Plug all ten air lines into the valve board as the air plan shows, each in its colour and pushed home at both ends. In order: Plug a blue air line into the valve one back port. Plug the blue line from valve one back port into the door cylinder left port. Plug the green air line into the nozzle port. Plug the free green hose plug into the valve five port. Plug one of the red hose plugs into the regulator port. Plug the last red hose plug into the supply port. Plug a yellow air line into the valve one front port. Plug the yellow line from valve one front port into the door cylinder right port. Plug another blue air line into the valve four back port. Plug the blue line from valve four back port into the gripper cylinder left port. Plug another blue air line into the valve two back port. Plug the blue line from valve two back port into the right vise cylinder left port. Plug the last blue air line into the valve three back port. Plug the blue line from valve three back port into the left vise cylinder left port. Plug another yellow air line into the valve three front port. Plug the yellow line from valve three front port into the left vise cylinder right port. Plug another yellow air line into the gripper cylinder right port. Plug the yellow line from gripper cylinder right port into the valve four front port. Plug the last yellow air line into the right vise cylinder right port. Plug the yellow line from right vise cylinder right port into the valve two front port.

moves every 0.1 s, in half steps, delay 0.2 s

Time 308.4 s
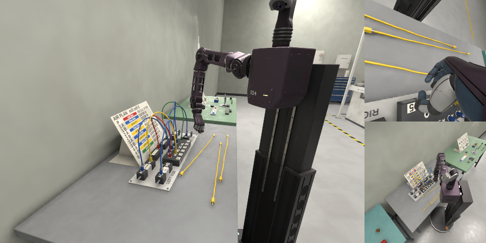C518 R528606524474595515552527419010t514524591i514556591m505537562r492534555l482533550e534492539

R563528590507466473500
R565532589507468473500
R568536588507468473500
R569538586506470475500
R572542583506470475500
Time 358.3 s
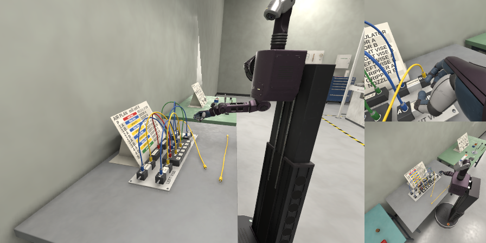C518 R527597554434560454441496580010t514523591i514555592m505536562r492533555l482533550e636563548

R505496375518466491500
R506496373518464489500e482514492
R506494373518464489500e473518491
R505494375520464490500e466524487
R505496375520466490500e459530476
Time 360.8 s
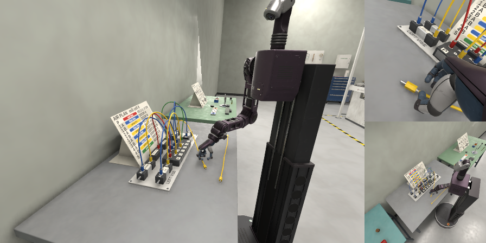C518 R534626468504595469401501488010t514523591i514555592m505536562r492533555l482533550e607579528

R496532492e489502496
R499520497e490500505
R500512500e491500508
Re494498506
hold
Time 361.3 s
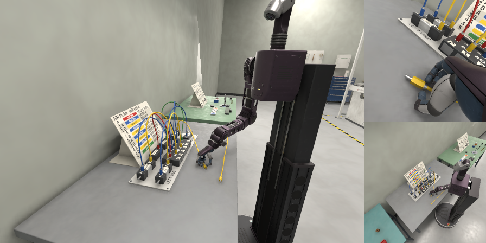C518 R534634466503595469401500490010t514523591i514555592m505536562r492533555l482533550e606580526

hold
Rt500504500i501495500
hold
Ri501495500
Rt500502500i501495500
Ri500495500
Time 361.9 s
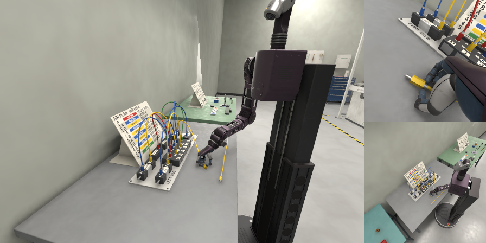C518 R534634466503595469401500490005t515526591i515552592m505536562r492533555l482533550e605580527

Rt500502500i500495500
Rt500497500
Rt500502499i501497498m500500499l500500499
Rt500507496i501494495m500500498r500500498l500500498
Rt501511495i502492494m500500497
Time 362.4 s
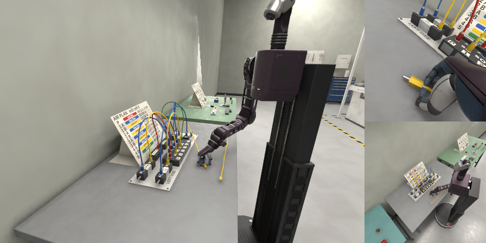C518 R534634466503595469401500490001t515527591i515546592m505536562r492533555l482533550e605580527

Rt500507497i501494497m500500497r500500497l501500498
Rt500503499i500496499m500500497l501500498
Rt500503499m500500497r500500498
Rt501504499r500500498l500500498
Rm500500497r500500498l500500498
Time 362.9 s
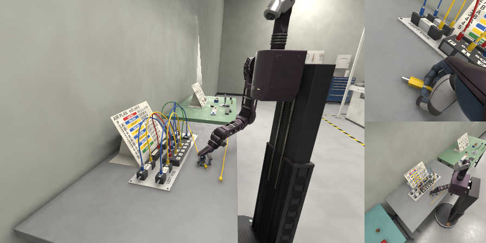C518 R534635466503595469401500490000t515529590i516545591m505536558r492533552l483533547e605580527

hold
R499498497t501508497i502493496m500501498r500501498
R499496497t501512495i502489494l500501499
R500486500i502489493m500501499
R499474504502498501500t501512494m500501499r499501499l500501499
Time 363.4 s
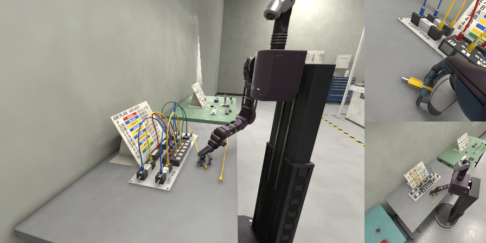C518 R533634466503595469401500490000t515529590i517545591m506537554r492534549l483533545e605580527

R496460511506494506500r499501499l500501499
R494454523513488511500m500500499
R493452535520482517500r500501499l500501499
R488454544523478520500
R487458546525476521500
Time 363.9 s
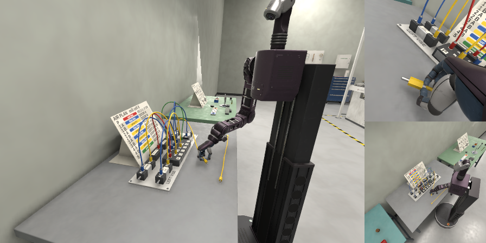C518 R533626470500597475401496484000t514530590i516545591m506538553r491535548l482535544e605579530

R489462545525476521500
R493468540525476521500
R494474536525476521500
R496480532525476521500
R497486528525476521500
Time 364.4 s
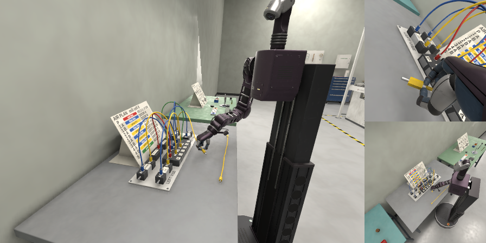C518 R530617482485599494409484463000t514530590i516545591m506538553r492536547l482535543e602575543

R498492527524476523500
R496496526525476521500
R491498527525476521500
R486494529525474521500
R480490535523474520500
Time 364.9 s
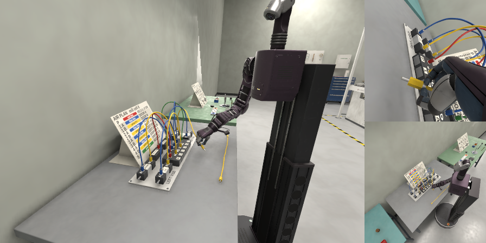C518 R528614490467594509422478441000t514530590i516545591m506538553r492536547l482535543e601570552

R474486542523474520500
R465482548523474520500
R462480551523472520500
R456480551523472520500
R455482548525474521500
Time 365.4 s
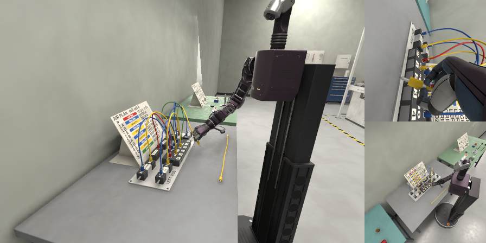C518 R522610500448584517441480422000t514530590i516545591m506538553r492536547l482535543e597563562

R451486545525476521500
R451490539527476521500
R451496532525478521500
R452504524525480521500
R456508517523482518500
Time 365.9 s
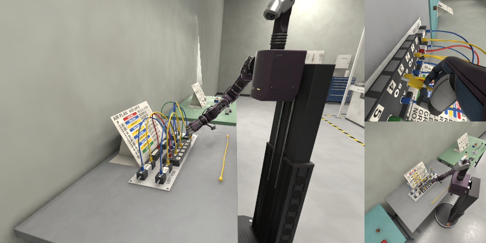C518 R510607511430569520463489408000t514530590i516545591m506538553r492536547l482535543e590554570

R468508508518486514500
R482506503512492508500
R494504500
R499500497
hold
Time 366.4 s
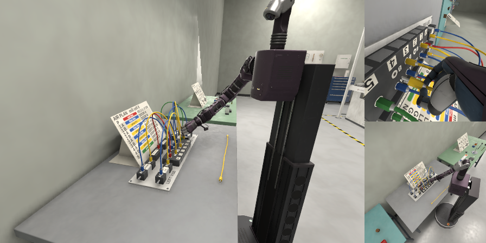C518 R501608515420556521474500403000t514530590i516545591m506538553r492536547l482535543e585554570

hold
R494504494499500502500
R488510492
R484516491
R486518491
R490518492
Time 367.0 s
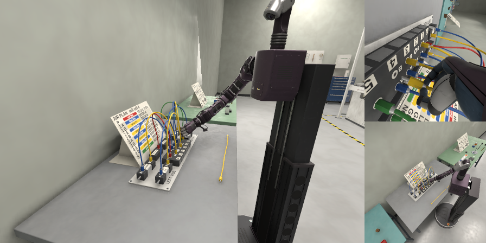C518 R499609514420556521474500403000t514530590i516545591m506538553r492536547l482535543e585555568

R497512497
R499506497t502513494i503488493r500501499
Rt502512494
Rt502511494i503489493
R501500498
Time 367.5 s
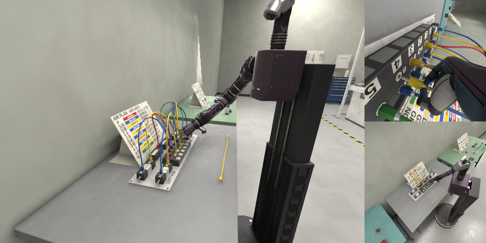C518 R498612513420556521474499403000t514530590i516545592m506538553r492536547l482535543e584558566

hold
R501504498
R501510498
R501512498
R501510498t502513494i503488493
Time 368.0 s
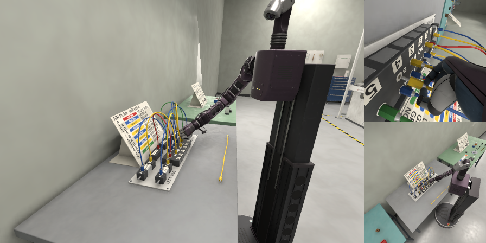C518 R498613513420556521475499403000t514530590i516545591m506538553r492536547l482535543e584558566

R501504498t502515492i503486491
R504502499t503517490i504484488
R508502501t503519488i504482486
R510502501t504521486i505480484
R511502499t504523484i505479482
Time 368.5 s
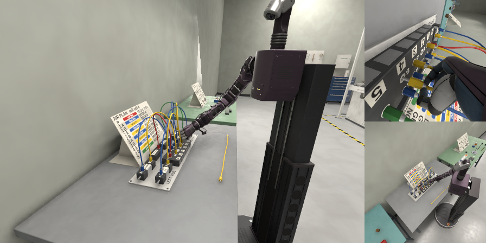C518 R498614513420556521475499403000t514530590i516545591m506538553r492536547l482535543e584559565

R513502500
R510504501
R508506501
R504508499
hold
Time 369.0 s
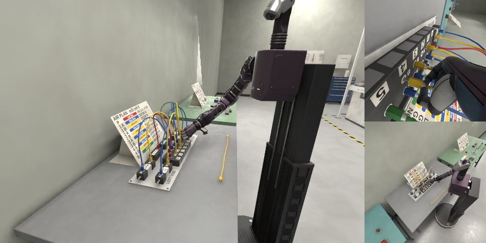C518 R500614514419555521475499403000t514531589i516545591m506538553r492536547l482535543e586559565

hold
hold
R505508504t504523483i506477480
R506510508t504524482
R506516508i506476479
R503518503
